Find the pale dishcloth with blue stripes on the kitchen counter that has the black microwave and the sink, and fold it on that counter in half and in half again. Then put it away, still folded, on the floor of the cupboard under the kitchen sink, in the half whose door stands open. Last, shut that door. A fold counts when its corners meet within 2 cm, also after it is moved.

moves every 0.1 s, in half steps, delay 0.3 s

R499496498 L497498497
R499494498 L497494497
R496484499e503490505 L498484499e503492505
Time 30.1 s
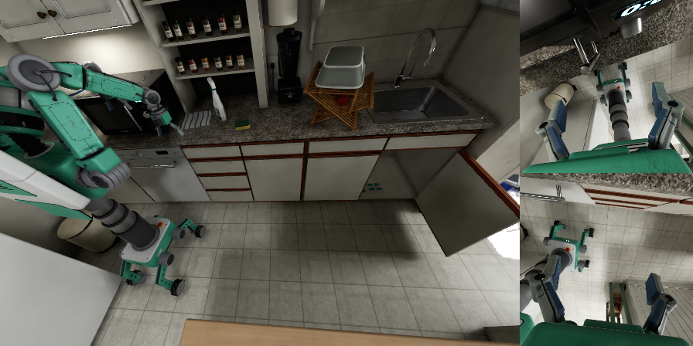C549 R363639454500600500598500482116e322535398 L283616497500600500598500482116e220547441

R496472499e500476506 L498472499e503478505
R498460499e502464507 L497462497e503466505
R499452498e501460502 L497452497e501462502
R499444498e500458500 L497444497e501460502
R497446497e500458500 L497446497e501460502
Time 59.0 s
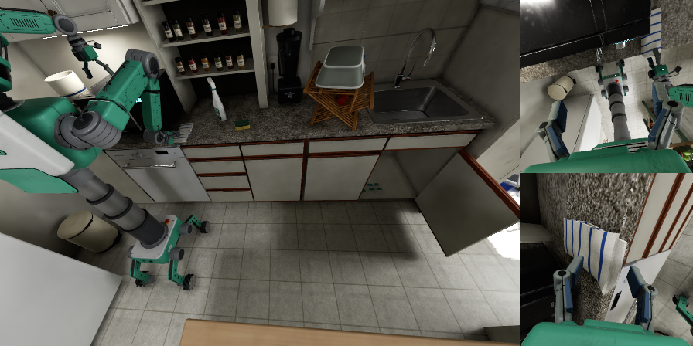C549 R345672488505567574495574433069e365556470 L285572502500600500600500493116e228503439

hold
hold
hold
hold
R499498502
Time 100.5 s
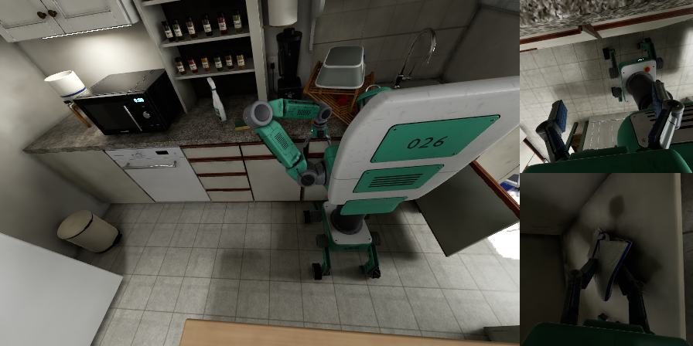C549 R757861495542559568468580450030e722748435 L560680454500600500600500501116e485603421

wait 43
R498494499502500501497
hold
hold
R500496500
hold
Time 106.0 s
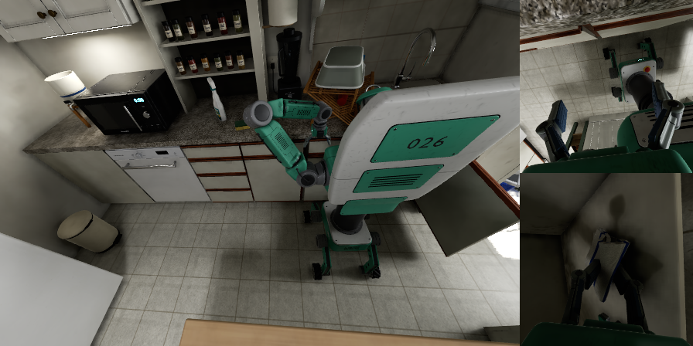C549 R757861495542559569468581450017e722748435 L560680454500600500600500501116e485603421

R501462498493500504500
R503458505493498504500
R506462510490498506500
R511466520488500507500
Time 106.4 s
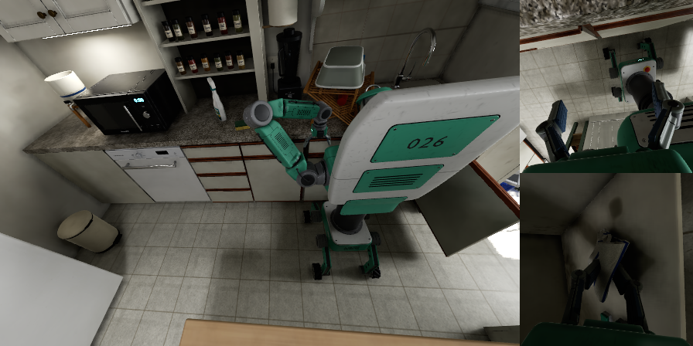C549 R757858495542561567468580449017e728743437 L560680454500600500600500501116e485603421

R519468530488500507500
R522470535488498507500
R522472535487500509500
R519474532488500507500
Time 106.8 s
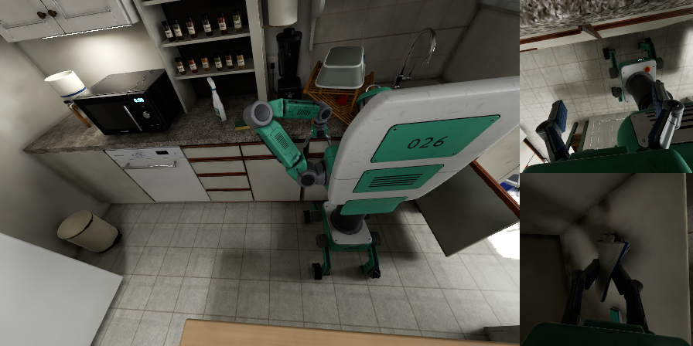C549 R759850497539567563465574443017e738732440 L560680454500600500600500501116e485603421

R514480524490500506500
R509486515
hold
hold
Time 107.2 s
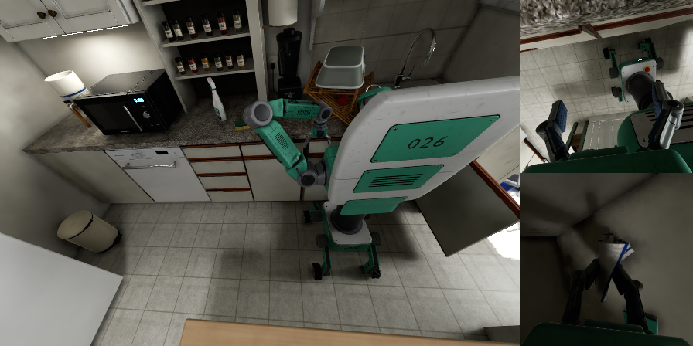C549 R763845504535575557461567437017e742725444 L560680454500600500600500501116e485603421

hold
hold
hold
hold
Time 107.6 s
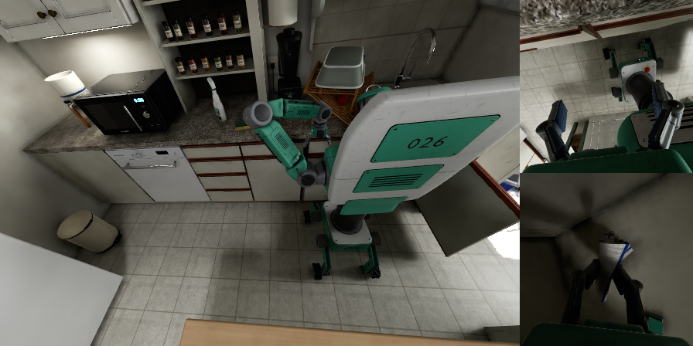C549 R764844506534576555460565435017e742724445 L560680454500600500600500501116e485603421

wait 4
R513496499502496499500
R527494499505490497500
R541494500509486496500
R548494500512482495500
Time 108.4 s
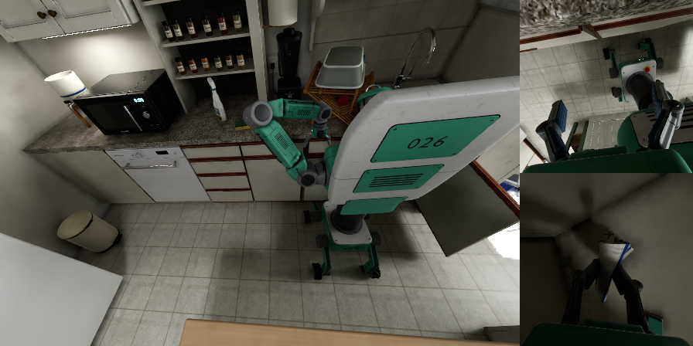C549 R764844506534576555460565435017e742724445 L560680454500600500600500501116e485603421

R550498499512482495500
R544500497510484494500
R519510492505488495500
R492518490
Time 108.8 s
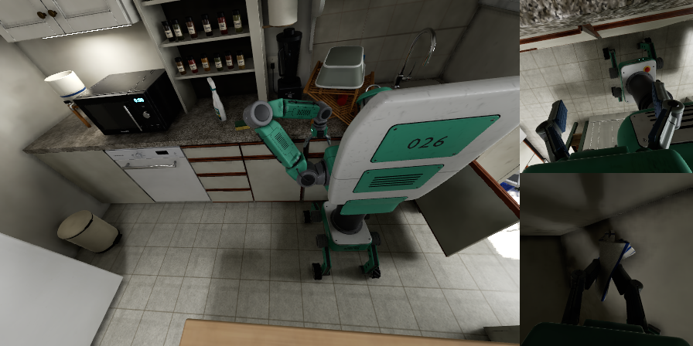C549 R772844506530572562468569436017e742728440 L560680454500600500600500501116e485603421

R477518486
R469514484
R468512481
R465510483
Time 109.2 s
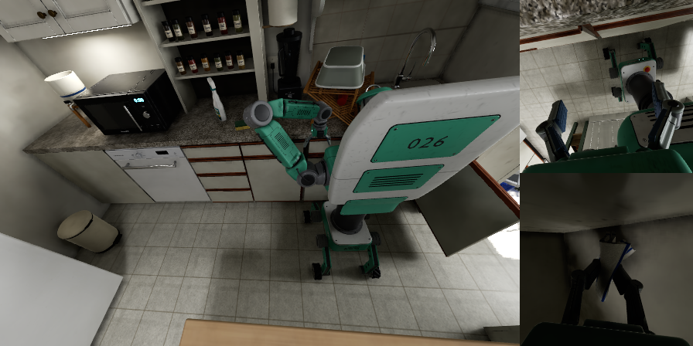C549 R777847505527569568475573436017e738735437 L560680454500600500600500501116e485603421

R465510483
R466512481
R466514481502500501500e493514488
R465514483e491516487
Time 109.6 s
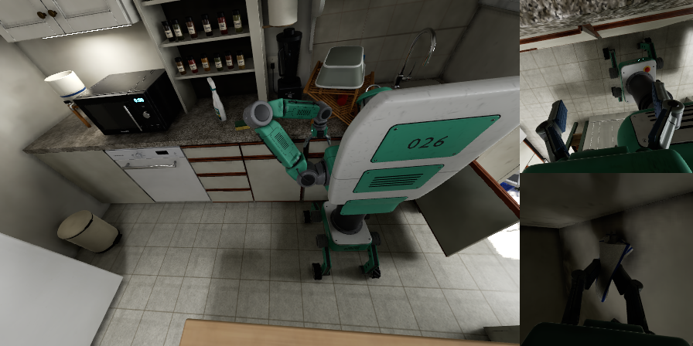C549 R770851501527569568475573436017e737736436 L560680454500600500600500501116e485603421

R467516483
R467516483
R471516484502500499500
R476514488
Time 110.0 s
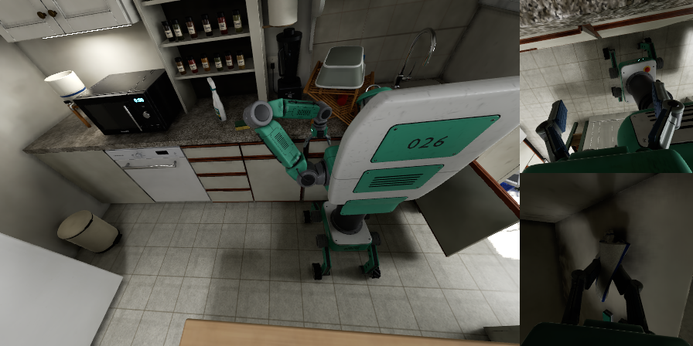C549 R764855497527568568475573437017e736738434 L560680454500600500600500501116e485603421

R482512491
R488508491
hold
hold
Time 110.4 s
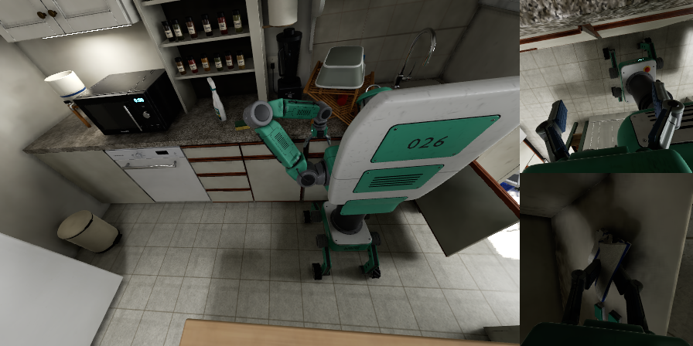C549 R757859495527567569475574438017e733742433 L560680454500600500600500501116e485603421

hold
R501490502500498500500
R503484503500496500500
R507478506501492498500
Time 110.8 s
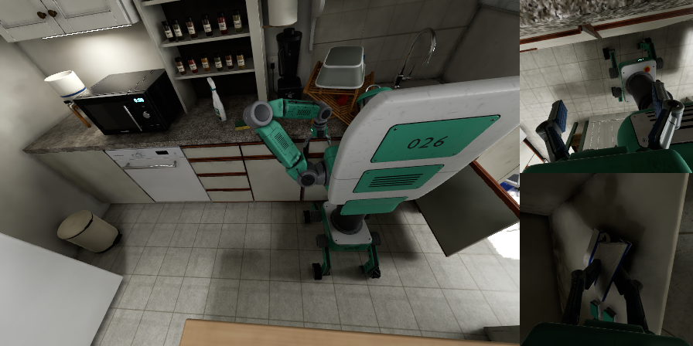C549 R756860493527567569475574438017e731743432 L560680454500600500600500501116e485603421

R509476506501490498500
R511482507500486500500
R511492507500482500500
R511504507500484500500
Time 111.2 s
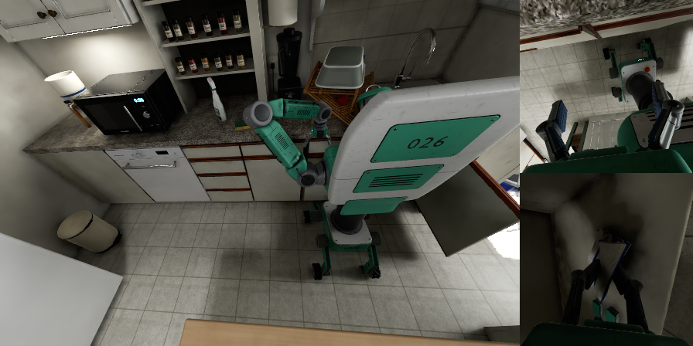C549 R757858494525567570478574437017e734741433 L560680454500600500600500501116e485603421

R505514503500490500500
R502514501
R500510500
R500504500
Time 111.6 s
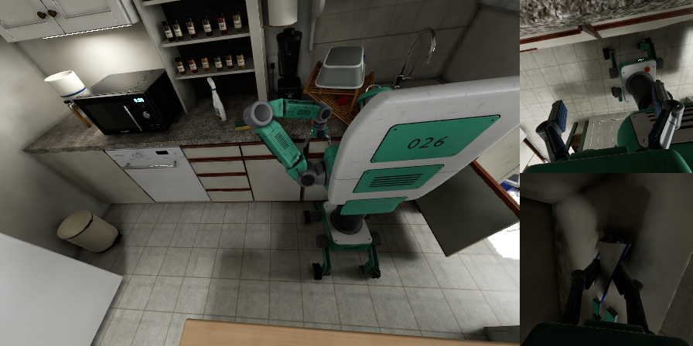C549 R759858496517567572485574435017e734741433 L560680454500600500600500501116e485603421

hold
hold
hold
R501484498500504500500
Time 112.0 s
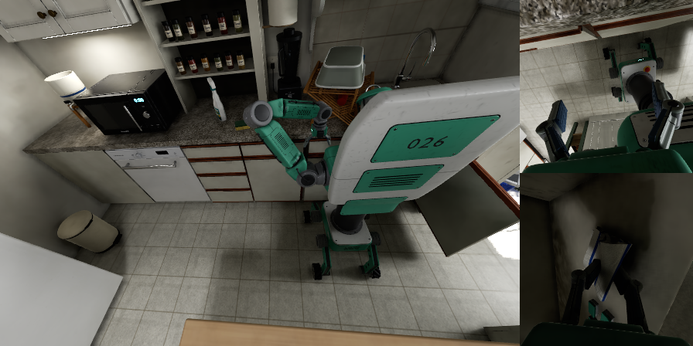C549 R759860496516567572485574435017e727746432 L560680454500600500600500501116e485603421

R499470498500506500500
R499452502500510500500
R498444501499512502500
R503444505498514501500e557446496
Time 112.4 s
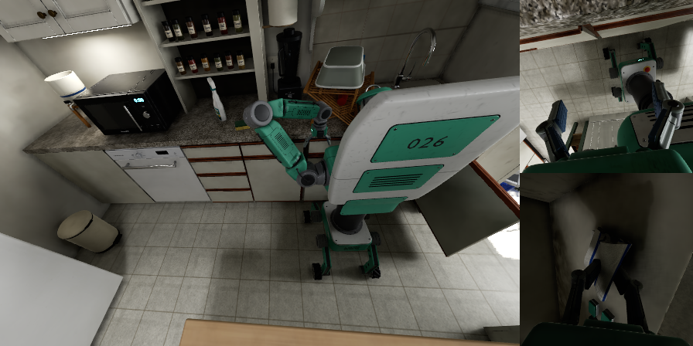C549 R759859496518567572484574435017e729745432 L560680454500600500600500501116e485603421

R508452508498512501500e540458498
R522466520498510501500e521474507
R534476529496510501500e507486514
R538484535493510502500
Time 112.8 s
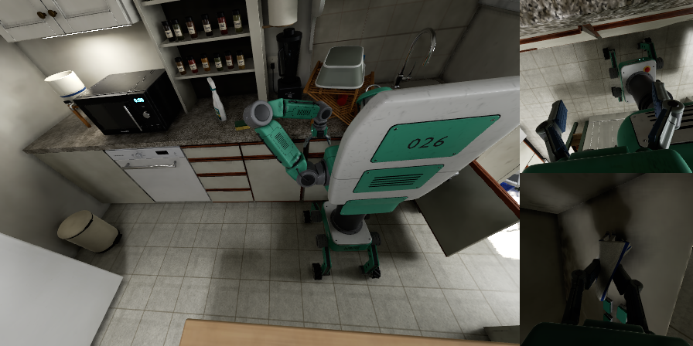C549 R759850496523568570479573436017e743732433 L560680454500600500600500501116e485603421

R544486536495510503500
R544488536495510503500
R542488536495510503500
R536494530493510502500
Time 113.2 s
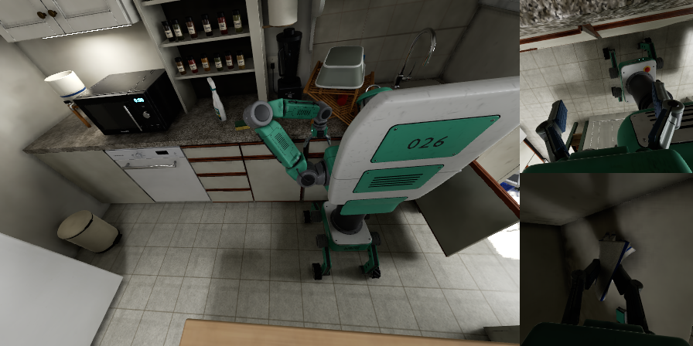C549 R767845503528571565472571435017e745728435 L560680454500600500600500501116e485603421

R524504519493508502500
R505514503491504504500
R491520487486500507500
R479520476481500510500
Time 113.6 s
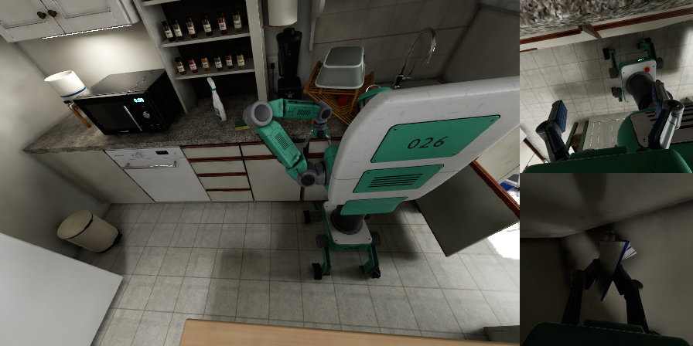C549 R775844510530574560466567434017e742729439 L560680454500600500600500501116e485603421

R475514471477500510500
R475510469479500511500
R478510467480500511500
R476514467481500510500
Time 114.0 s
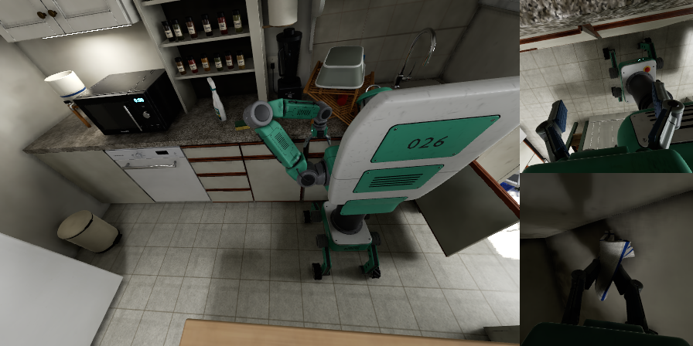C549 R773849507526582551462557427017e738731442 L560680454500600500600500501116e485603421

R475514471483500508500
R478514474486500507500
R480516474490500506500
R481516478493500502500
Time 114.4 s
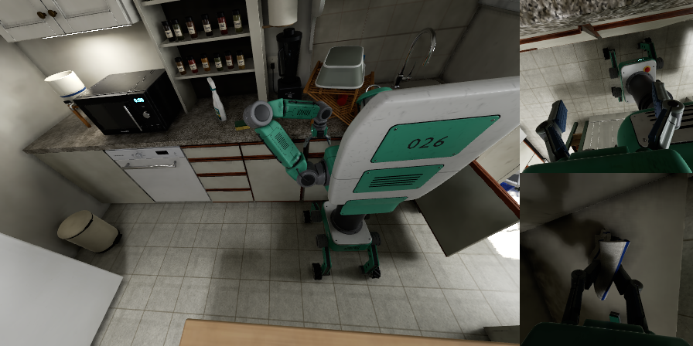C549 R768852500520590538458543420017e738727446 L560680454500600500600500501116e485603421

R485516479496500501500
R488512484496500501500
R491510487
R495502495
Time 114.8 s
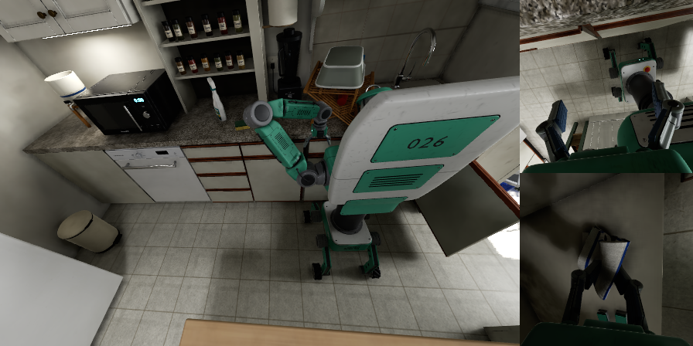C549 R764857495517593532457536417017e736728448 L560680454500600500600500501116e485603421

hold
hold
hold
R498496499499500502497
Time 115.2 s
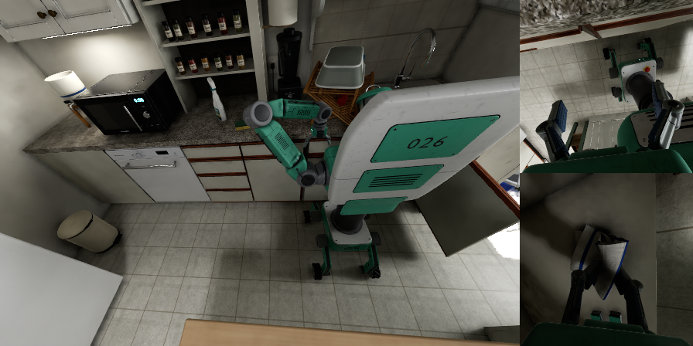C549 R762859493516594531457535417017e734731447 L560680454500600500600500501116e485603421

hold
R501496498500500500500
hold
R499492498505500497500
R499484498510500494500
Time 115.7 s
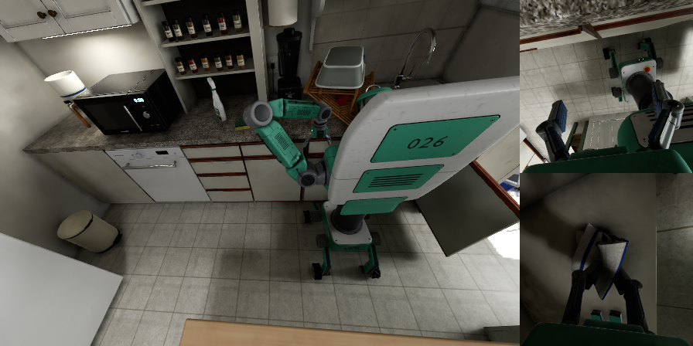C549 R762859493516594531456534417015e734731447 L560680454500600500600500501116e485603421

R499476496519500490500
R497468495526500486500
R499460498531500485500
R500454506531500485500
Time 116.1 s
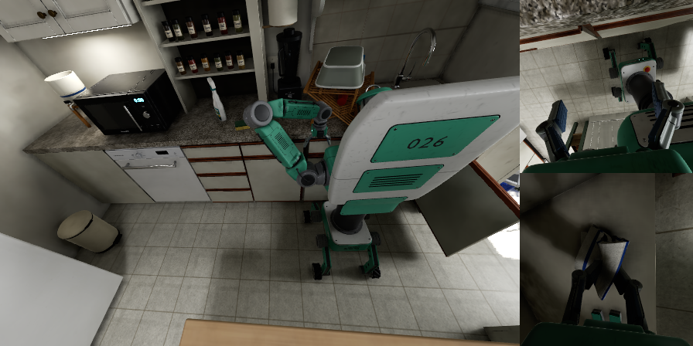C549 R762857493519592535458540419015e736729447 L560680454500600500600500501116e485603421

R507450514528500487500
R509446521526500488500
R513450522521500489500
R510460519517500490500
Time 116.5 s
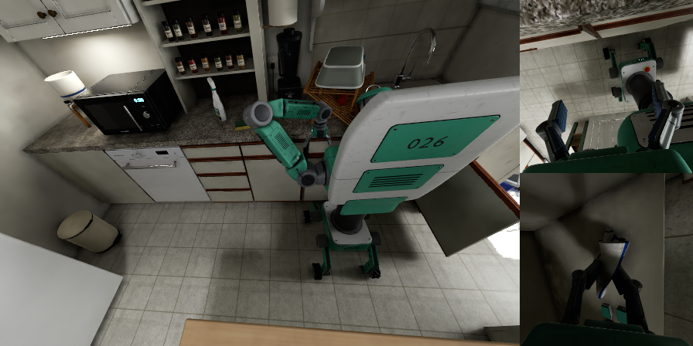C549 R762850493528580553463560429015e744725441 L560680454500600500600500501116e485603421

R507472514512500495500
hold
R502494501502500499500
hold
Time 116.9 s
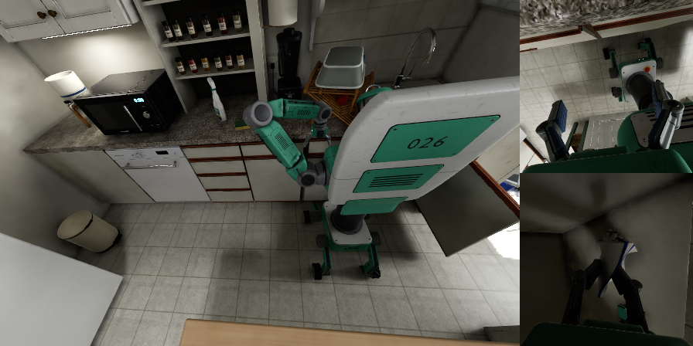C549 R764841497533570564467572439015e748722439 L560680454500600500600500501116e485603421

hold
R498496499
hold
hold
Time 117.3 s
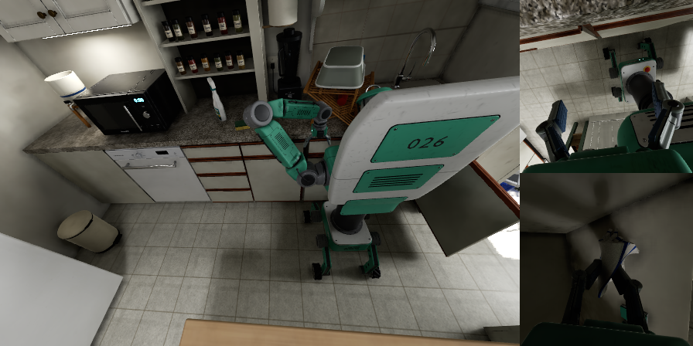C549 R765840498534568565468573440015e748721439 L560680454500600500600500501116e485603421

hold
hold
hold
hold
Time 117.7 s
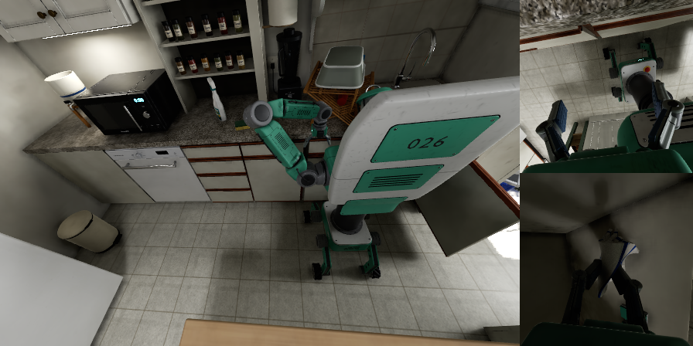C549 R765840498534568565468573440015e748721439 L560680454500600500600500501116e485603421

hold
R500494500500500500492
R500494500500500500492
R500496500500500500492
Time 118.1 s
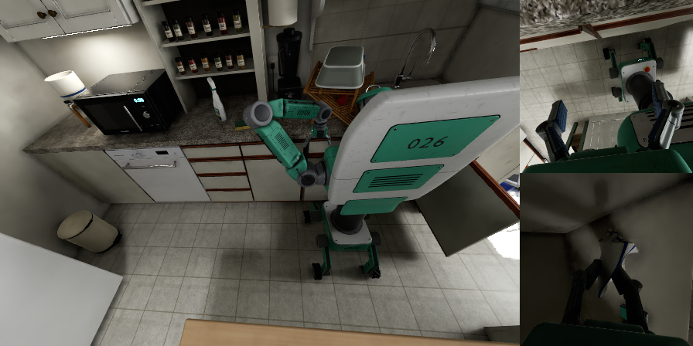C549 R765840498534568565468573440015e748722439 L560680454500600500600500501116e485603421

R500496500500500500493
R498496499500500500494
R499496498500500500494
R501496498500500500494
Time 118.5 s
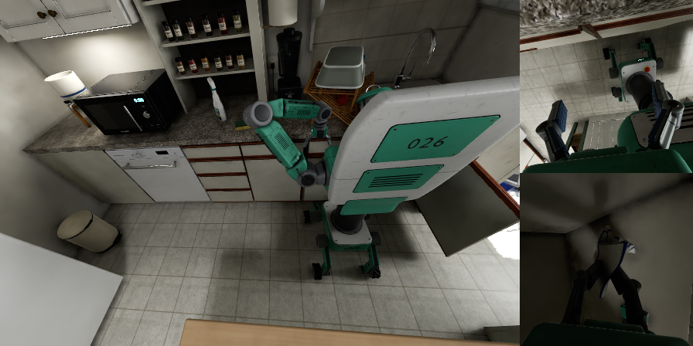C549 R765840498533569565468573439010e748721439 L560680454500600500600500501116e485603421

hold
hold
hold
hold
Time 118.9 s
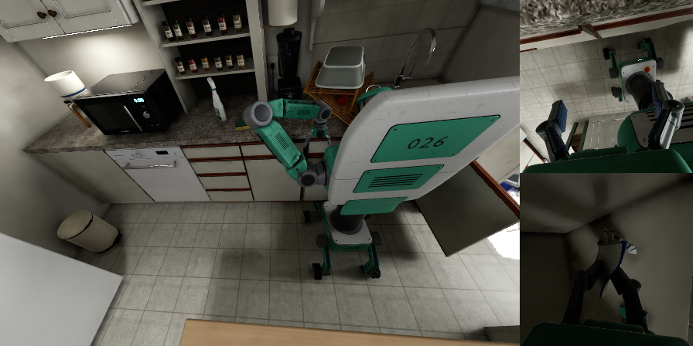C549 R765840498533569565468573439010e748721439 L560680454500600500600500501116e485603421

hold
hold
hold
hold
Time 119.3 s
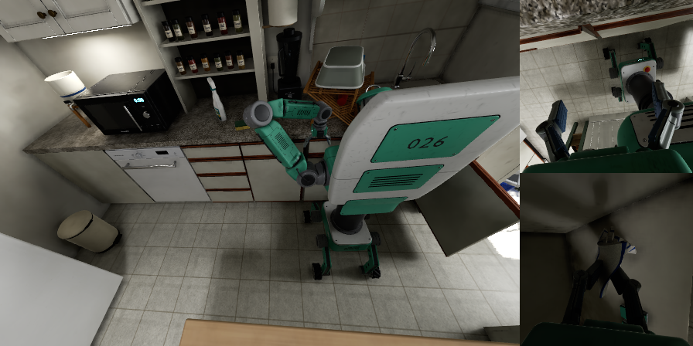C549 R765840498533569565468573439010e748721439 L560680454500600500600500501116e485603421

R498496499498496499500
R498496499494492498500
R498496499490486499500
R498496499488480499500e510492492
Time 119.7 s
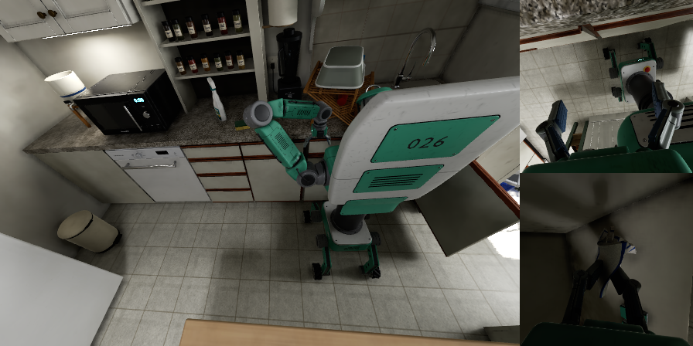C549 R765840498533569565468573439010e748721439 L560680454500600500600500501116e485603421

R501496498485474496500
R501496498479468494500e513488491
R498496499475462493500e512488493
R499496498473460491500e509490496
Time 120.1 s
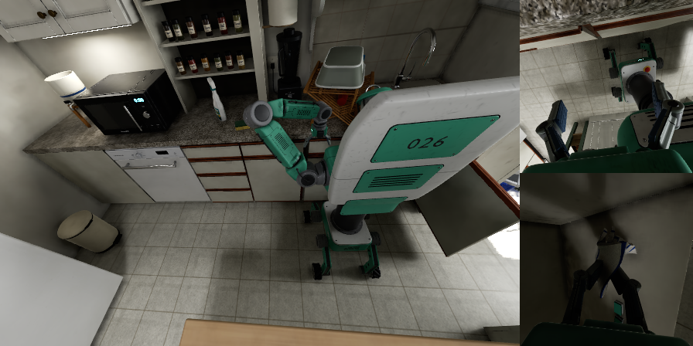C549 R764840498527573563476568431010e749720438 L560680454500600500600500501116e485603421

R498498499476462490500e503490503
R500496500478466488500e500492508
R499496498479466486500e498490516
R499496498479464484500
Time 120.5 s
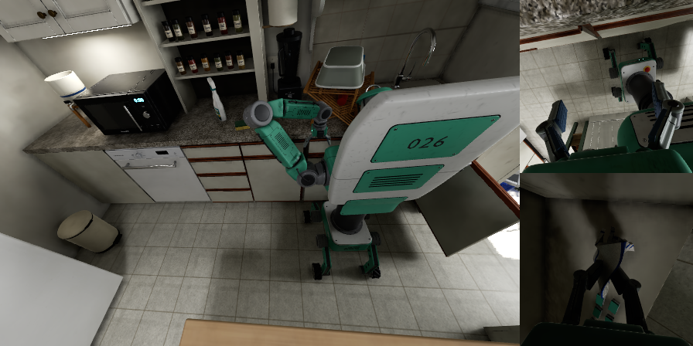C549 R764840497515582555500555417009e752717437 L560680454500600500600500501116e485603421

R499498498478462482500e487488534
R500496500478462480500
R498496499479460476500e478486544
R500496500480458474500
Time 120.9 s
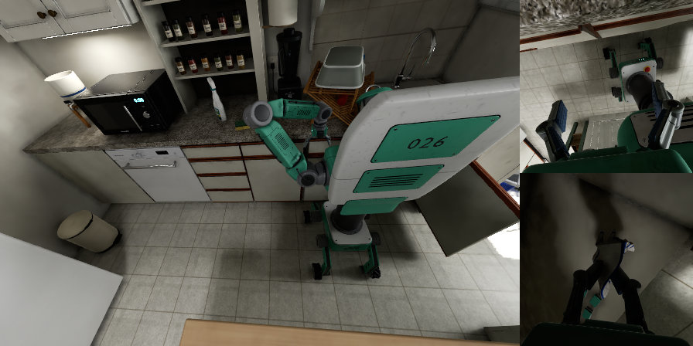C549 R764841497511589545526541413009e752715440 L560680454500600500600500501116e485603421

R501496496480456472500e474490545
R502494499483456471500
R502496499485456469500e480498528
R500496500490458468500
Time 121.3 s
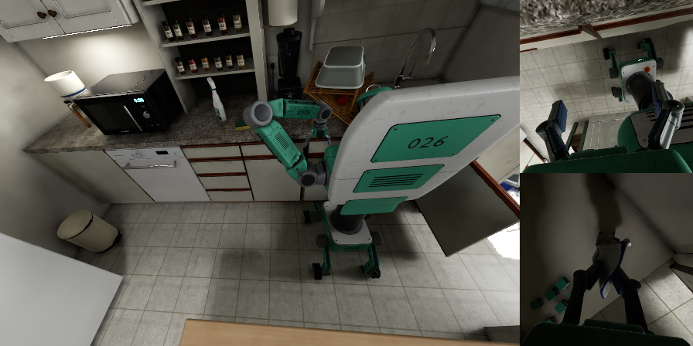C549 R764841497514592535556522420009e748711448 L560680454500600500600500501116e485603421

R499498498492458469500e493508502
R497496503492454467500e504514486
R502496499494448461500e511520472
R502494499498444458500e514526462
